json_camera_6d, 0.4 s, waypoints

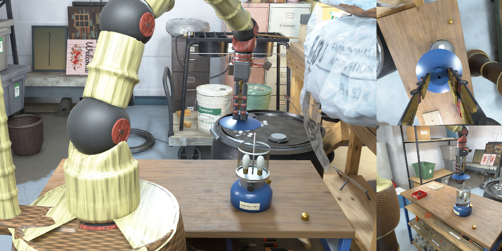R 178 -48 1481, -1 94 35, -21 34 -92, 46. Camera 810, 1 -94 -35
{"arm": {"position": [0.178, -0.048, 1.481], "rotation": [0.977, 0.085, -0.195, -0.213, 0.341, -0.916], "gripper": 0.046}}

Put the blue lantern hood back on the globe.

{"arm": {"position": [0.223, -0.040, 1.456], "rotation": [0.977, 0.081, -0.198, -0.214, 0.338, -0.917], "gripper": 0.038}}
